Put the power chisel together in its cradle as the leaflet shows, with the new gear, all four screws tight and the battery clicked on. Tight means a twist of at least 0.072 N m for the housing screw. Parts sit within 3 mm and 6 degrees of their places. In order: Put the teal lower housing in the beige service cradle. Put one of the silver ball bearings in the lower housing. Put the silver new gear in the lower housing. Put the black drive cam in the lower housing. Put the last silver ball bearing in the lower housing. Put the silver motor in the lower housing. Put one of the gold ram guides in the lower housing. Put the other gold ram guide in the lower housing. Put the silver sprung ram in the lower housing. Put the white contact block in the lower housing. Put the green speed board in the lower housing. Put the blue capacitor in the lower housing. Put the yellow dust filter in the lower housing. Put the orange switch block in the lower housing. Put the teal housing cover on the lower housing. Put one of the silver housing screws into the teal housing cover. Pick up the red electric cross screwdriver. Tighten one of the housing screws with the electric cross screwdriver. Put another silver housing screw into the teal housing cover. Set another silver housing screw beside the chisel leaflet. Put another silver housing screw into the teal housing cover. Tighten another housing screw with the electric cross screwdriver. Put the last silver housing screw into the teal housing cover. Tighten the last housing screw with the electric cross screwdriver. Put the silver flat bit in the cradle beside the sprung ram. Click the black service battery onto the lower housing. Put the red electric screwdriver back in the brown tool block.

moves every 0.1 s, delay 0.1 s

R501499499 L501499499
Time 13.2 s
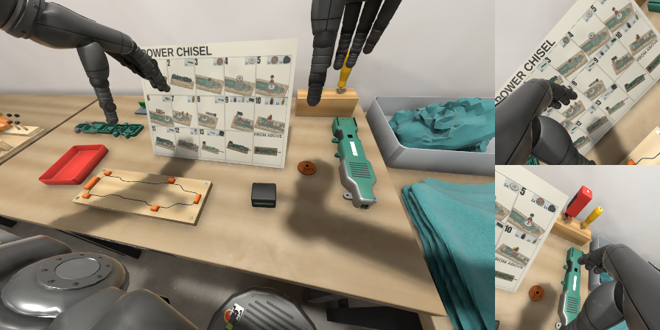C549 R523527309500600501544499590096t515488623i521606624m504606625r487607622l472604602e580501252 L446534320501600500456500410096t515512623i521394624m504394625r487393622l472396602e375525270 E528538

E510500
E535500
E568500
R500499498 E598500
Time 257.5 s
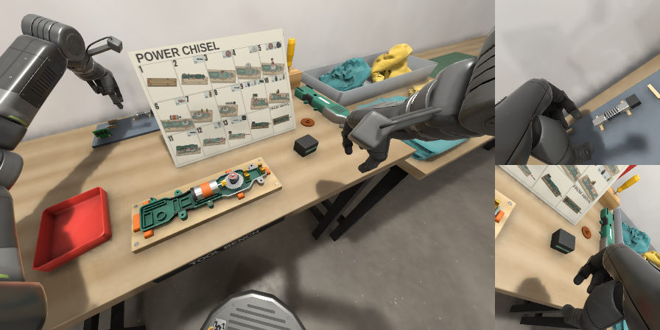C549 R556561304517598505483498599018t515524624i515570625m506543574r490541566l478539559e624540251 L386568383500600500544500410021t515479624i515428626m507456574r490460566l479461560e387545288 E511537

R556489485498508505500
R555490486498508505500 L500499499
R544493489499506504500
R530495492500505502500
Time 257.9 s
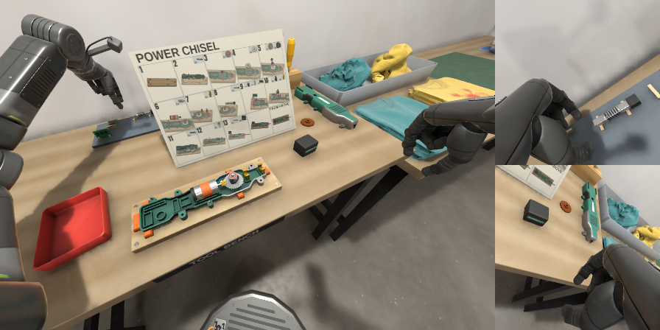C549 R580557298509600501495499600018t515524624i515570625m506543574r490541566l478539559e633544232 L386568384500600500544500410021t515479624i515428626m507456574r490460566l479461560e386546288 E511537

R515497495
hold
hold
hold
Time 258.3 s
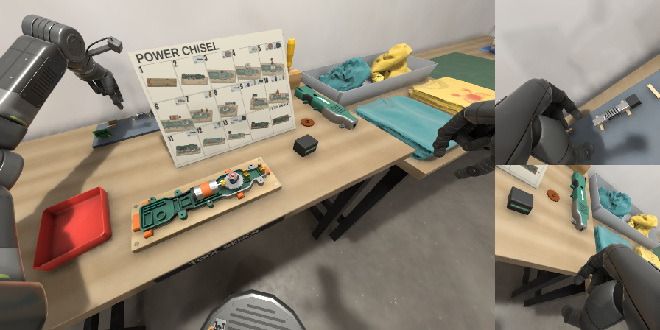C549 R583556297509600501498499600018t515524624i515570625m506543574r490541566l478539559e634545229 L386568384500600500544500410021t515479624i515428626m507456574r490460566l479461560e386546288 E511537

hold
R500499499
hold
R499499499
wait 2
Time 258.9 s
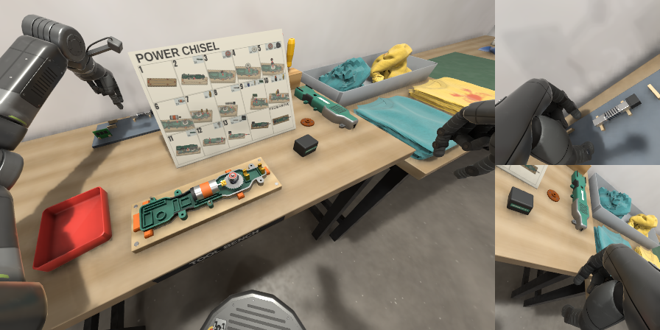C549 R583556297509600501498499600018t515524624i515570625m506543574r490541566l478539559e634545229 L386568384500600500544500410021t515479624i515428626m507456574r490460566l479461560e386546288 E511537

hold
Lt500501500i500498500m500500501
Lt500508501i501490501m499499512
Lt500520502i504478501m498490532
Lt500528500i506476500m499461547
Lt500525497i506480498m501441537
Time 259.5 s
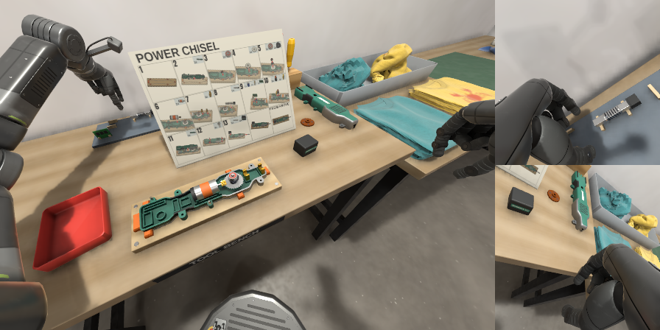C549 R583556297509600501498499600018t515524624i515570625m506543574r490541566l478539559e634545229 L386568384500600500544500410046t515493626i517411627m505452598r490460566l479461560e386546288 E511537

Li505487497m502456517
Li503493498m501474501
Lm500489499
Lm500493500
